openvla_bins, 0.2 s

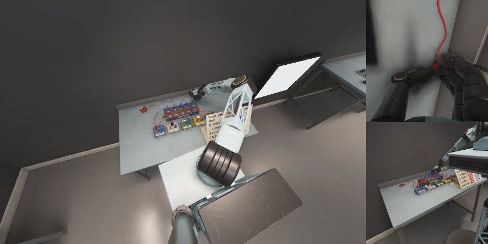R 127 -288 1425, -26 6 96, -32 -95 -3, 6, tips 0 8 164, 30 46 178, 0 37 180, -30 47 178. Camera 1912, 0 -53 -85

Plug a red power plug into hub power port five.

129 128 128 128 129 127 0 128 128 128 128 128 128 128 128 128 128 128 128
